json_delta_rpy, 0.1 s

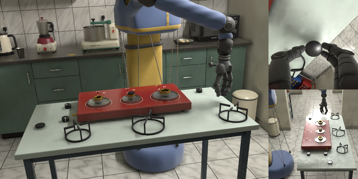R 825 29 79, 0 0 -100, -38 93 0, 51, tips 0 -37 176, 15 36 178, -15 37 178. Base. Camera 1953 -950 632, -87 35 -34, 39 92 -5

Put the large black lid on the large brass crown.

{"arm": {"position": {"x": -0.7, "y": -1.8, "z": 14.3}, "rotation": {"roll": 0.0, "pitch": 0.1, "yaw": -0.5}, "grip": 0.24}}
